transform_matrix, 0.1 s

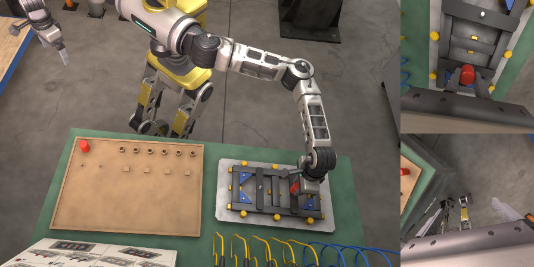R 343 -212 226, 0 0 -100, 0 -100 0, 110. L 112 697 90, 0 0 -100, -80 -60 -1, 30. Base. Camera 639 666 1032, -42 -31 -85, -66 75 6
right matrix: 1.000 0.000 0.000 0.343 0.000 -1.000 0.000 -0.212 0.000 0.000 -1.000 0.226; gripper: 0.110
left matrix: 0.599 -0.801 0.004 0.112 -0.801 -0.599 0.004 0.697 -0.001 -0.005 -1.000 0.090; gripper: 0.030
base: 0.000 0.000 0.000

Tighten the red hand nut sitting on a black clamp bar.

right matrix: 1.000 0.000 0.000 0.343 0.000 -1.000 0.001 -0.213 0.000 -0.001 -1.000 0.226
left matrix: 0.443 -0.896 0.004 0.111 -0.896 -0.443 0.003 0.697 -0.001 -0.005 -1.000 0.090; gripper: 0.001
